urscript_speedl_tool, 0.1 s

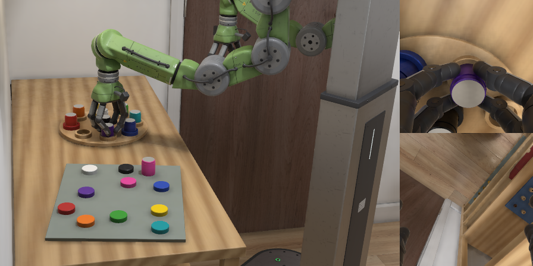R 118 662 2166, 0 100 0, -60 0 -80, 126, tips 18 -74 147, 18 74 147, -18 74 147, -18 -74 147. L -231 758 1812, 0 100 0, -75 0 -66, 12, tips 21 14 145, 18 -14 146, -18 -14 145, -18 17 146. Base. Camera 802, 2 39 92, 100 -5 0

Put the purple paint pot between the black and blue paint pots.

speedl(in_tool([0.000, 0.000, 0.000, 0.00, 0.00, 0.00]), a=5) # right
rq_move(0) # right
set_thumb([0.000, 0.000, 0.000]) # right
set_index([0.000, 0.000, 0.000]) # right
set_middle([0.000, 0.000, 0.000]) # right
set_ring([0.000, 0.000, 0.000]) # right
speedl(in_tool([0.000, 0.000, 0.000, 0.00, 0.00, 0.00]), a=5) # left
rq_move(219) # left
set_thumb([0.002, 0.030, 0.001]) # left
set_index([0.000, -0.028, 0.001]) # left
set_middle([0.000, -0.027, 0.000]) # left
set_ring([0.000, 0.014, -0.003]) # left
set_base([0.000, 0.000, 0.00])
